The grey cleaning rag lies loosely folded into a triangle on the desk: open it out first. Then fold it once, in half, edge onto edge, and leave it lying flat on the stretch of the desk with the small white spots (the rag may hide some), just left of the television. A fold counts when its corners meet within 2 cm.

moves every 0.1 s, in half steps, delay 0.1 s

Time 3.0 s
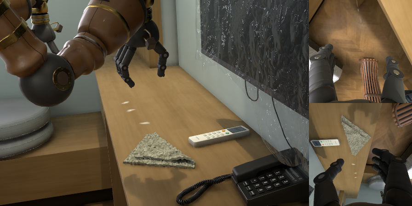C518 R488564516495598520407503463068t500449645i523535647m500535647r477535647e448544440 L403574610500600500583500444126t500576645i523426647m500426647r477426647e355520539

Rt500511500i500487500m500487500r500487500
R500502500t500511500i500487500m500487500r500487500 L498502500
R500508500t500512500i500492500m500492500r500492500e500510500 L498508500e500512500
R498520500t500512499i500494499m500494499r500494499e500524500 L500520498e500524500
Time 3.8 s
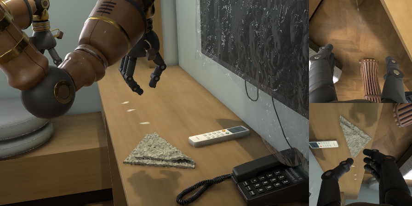C518 R488571516495598520407503464023t500475645i523515646m500515646r477515646e448551440 L403582610500600500583500444126t500576645i523426647m500426647r477426647e355527539

R500542498t500509496i500494498m500494498r500494498e500542498 L500542500e500540500
R500538498t500516493i500491497m500491497r500491497e500540500 L500538500e500540500
R500538500t500503501i500501501m500501501r500501501e500540500 L500538500e500540500
R500536500t500499503i500504502m500504502r500504502e500540500 L500538500e500542500
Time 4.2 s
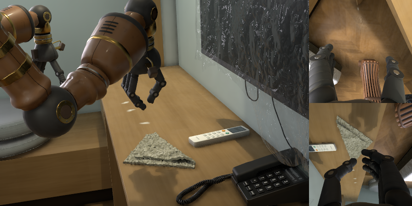C518 R488582516495598520407503464008t500484642i523510645m500510645r477510645e448560439 L403592610500600500583500444126t500576645i523426647m500426647r477426647e355536539

R498538500t500498502i500503501m500503501r500503501e500542500 L500538500e500542500
R500542500t500498502i500503501m500503501r500503501e500542498 L500542500e500542500
R500544500i500502500m500502500r500502500e500542498 L500542498e500542500
R500540498e500540498 L500540498e500542500
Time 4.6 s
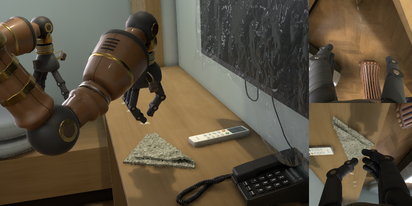C518 R488591516495598520407503464009t500485644i523512646m500512646r477512646e448570439 L403601610500600500583500444126t500576645i523426647m500426647r477426647e355545539

R498538498i500501500m500501500r500501500e500540500 L500538500e500540500
R498538500e500540500 L498538500e500540500
R500538500e500540500 L498536500e500540500
R500536500e502540500 L500536500e500540500
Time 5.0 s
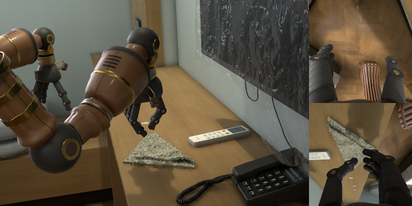C518 R488600516495598520407503464012t500484645i523514647m500514647r477514647e448579439 L403610610500600500583500444126t500576645i523426647m500426647r477426647e355554539

R500536500e502540500 L500538500e500540500
R500532500e502538502 L500534500e500540500
R500524500e504534502 L500524500e500536500
R500512500 L500510500
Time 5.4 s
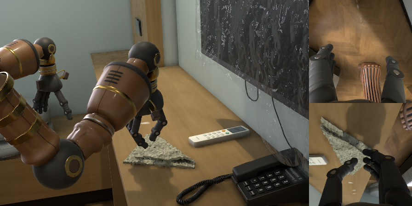C518 R488608516495598520407503464012t500484645i523514647m500514647r477514647e448587439 L403618610500600500583500444126t500576645i523426647m500426647r477426647e355563539

hold
hold
hold
hold
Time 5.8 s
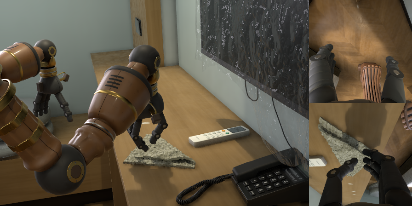C518 R488609516495598520407503464012t500484645i523514647m500514647r477514647e448589440 L403619610500600500583500444126t500576645i523426647m500426647r477426647e355565539

R498502502
R491508509
R484516519502498502500
R475526530
